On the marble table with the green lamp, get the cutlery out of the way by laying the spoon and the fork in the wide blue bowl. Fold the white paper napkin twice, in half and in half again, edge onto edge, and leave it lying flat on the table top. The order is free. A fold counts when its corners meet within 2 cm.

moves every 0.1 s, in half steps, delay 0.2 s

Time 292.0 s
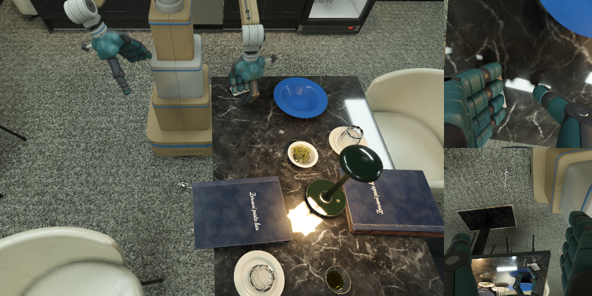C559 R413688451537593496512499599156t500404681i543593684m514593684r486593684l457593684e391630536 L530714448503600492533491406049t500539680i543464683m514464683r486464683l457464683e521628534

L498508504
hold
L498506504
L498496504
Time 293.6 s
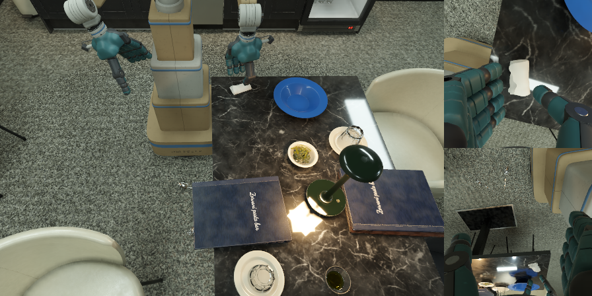C559 R413688451537593496512499599156t500404681i543593684m514593684r486593684l457593684e391630536 L525701462501600499534499406049t500539680i543464684m514464684r486464684l457464684e519628545

hold
hold
L508502490497498499500
L517506479495496496500
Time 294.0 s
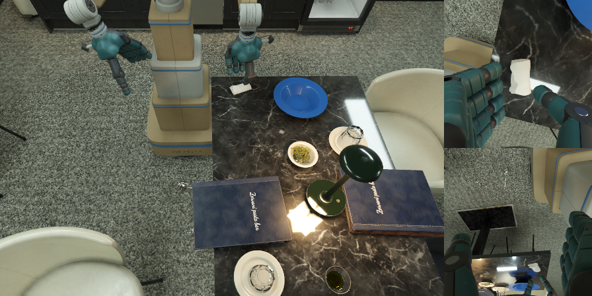C559 R413688451537593496512499599156t500404681i543593684m514593684r486593684l457593684e391630536 L525701462500600500534500406049t500539680i543464684m514464684r486464684l457464684e519628545

L525508466492492496500
L530512460491490497500
L530516460491492497500
L523518467493494497500
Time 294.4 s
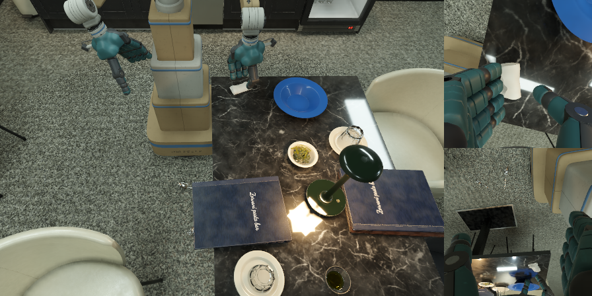C559 R413688451537593496512499599156t500404681i543593684m514593684r486593684l457593684e391630536 L529703456502600496538495408049t500539680i543464684m514464684r486464684l457464684e522628542

L514520478496496498500
L505524489
L500520500
L496514505
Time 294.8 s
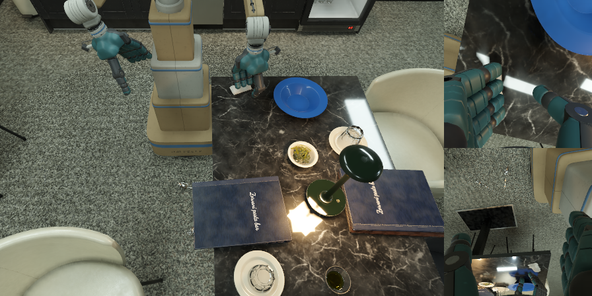C559 R413688451537593496512499599156t500404681i543593684m514593684r486593684l457593684e391630536 L534708449503600492541492409049t500539680i543464684m514464684r486464684l457464684e525628537

L495512511
L492512510
L492510510
L494510509
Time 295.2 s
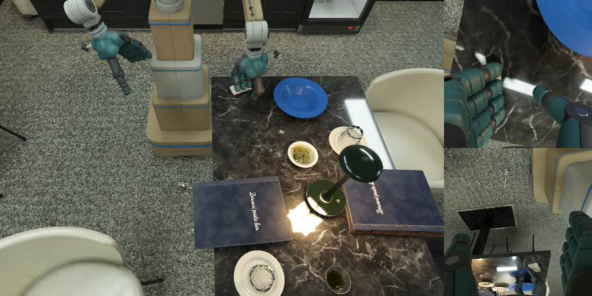C559 R413688451537593496512499599156t500404681i543593684m514593684r486593684l457593684e391630536 L533712450503600492541491409049t500539680i543464684m514464684r486464684l457464684e524628536

L497512507
L498512504
Lm500499500r500499500l500499500
hold
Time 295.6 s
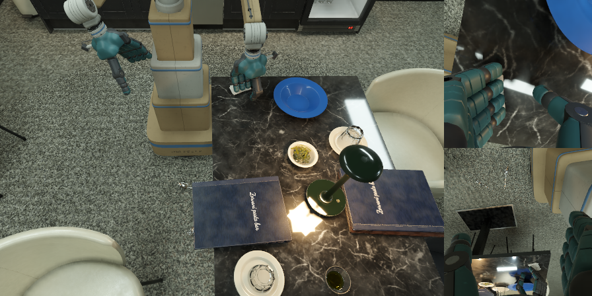C559 R413688451537593496512499599156t500404681i543593684m514593684r486593684l457593684e391630536 L532714451503600492541491409048t500539680i543465683m514465683r486465683l457465683e523628537

L499498503
L499484503m500498501r500498501l500498501
L497472507
L494460509l500499500
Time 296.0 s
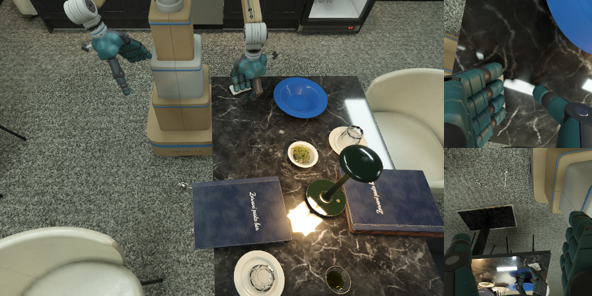C559 R413689451537593496512499599156t500404681i543593684m514593684r486593684l457593684e391630535 L532714451503600493541492409048t500539680i543465683m514465683r486465683l457465683e523628536

L484462523503500501500
L474466533507500503500
L468468539508500504500m500501500r500501500
L468470539508500504500
